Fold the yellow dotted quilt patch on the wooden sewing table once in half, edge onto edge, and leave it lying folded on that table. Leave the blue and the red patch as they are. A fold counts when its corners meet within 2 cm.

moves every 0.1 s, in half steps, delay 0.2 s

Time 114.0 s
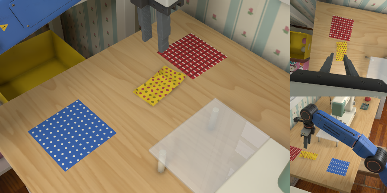C548 R508625404509599509569500428042

R502496498
hold
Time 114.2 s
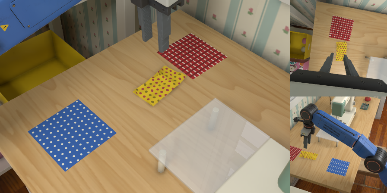C548 R509625404509599509569500428042

hold
R499496496
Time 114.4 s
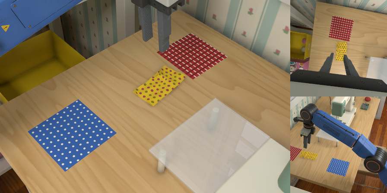C548 R509625404509599509569500428042

R511504492502500500460
R528520485502500502460
R541534481503500504460
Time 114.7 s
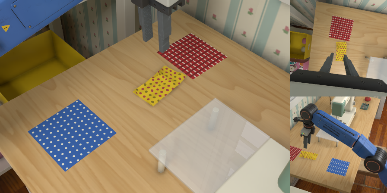C548 R510626403510599509569500428042

R545538480505500503500
R544546482505500503464
